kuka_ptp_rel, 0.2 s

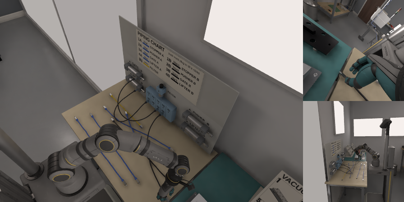R joints 24 50 -27 74 1 80 146, 357 -343 51, 15 -12 -98, -97 18 -17, 20, tips 13 23 104, 18 55 105, 4 56 105. Torso joints 568. Base. Camera 106 -515 1058, 43 49 -75, 76 -65 1

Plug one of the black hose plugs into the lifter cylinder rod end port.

PTP_REL {A1 0.07, A2 1.75, A3 0.02, A4 -1.58, A5 -0.19, A6 1.15, A7 0.24}
GRIP(21.2)
SET_middle({middle_x 0.0, middle_y 1.1, middle_z 0.0})
